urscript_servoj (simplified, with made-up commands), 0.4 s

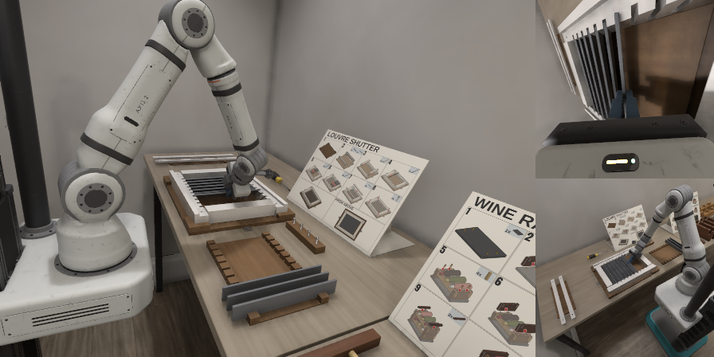R joints -11 25 129 73 47 -54, 444 233 50, -3 71 -71, 3 -71 -71, 5. Torso joints 429. Base. Camera 126 -706 445, 41 85 -32, 91 -41 9
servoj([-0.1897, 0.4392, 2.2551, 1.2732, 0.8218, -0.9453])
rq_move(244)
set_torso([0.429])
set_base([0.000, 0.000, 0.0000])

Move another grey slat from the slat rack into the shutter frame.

servoj([-0.2048, 0.4529, 2.2555, 1.2977, 0.8090, -0.9661])
rq_move(255)
set_base([0.000, 0.000, 0.0001])
